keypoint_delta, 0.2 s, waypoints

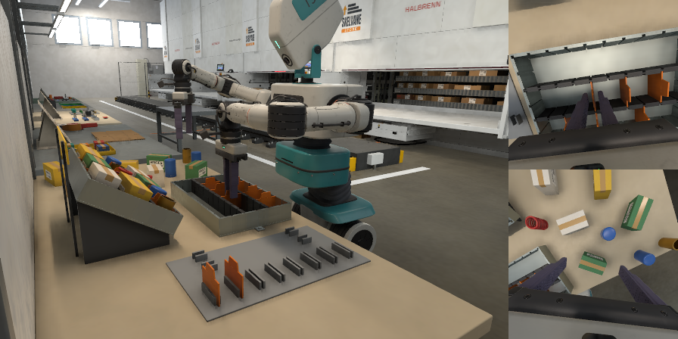R -284 222 1436, 0 100 0, 9 0 100, 128. L -71 358 1079, 0 100 0, -52 0 86, 24. Base. Camera 1259, 0 25 97, 100 -1 0

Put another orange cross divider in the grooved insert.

R501499500 L500470491500500498500500498 B500500500
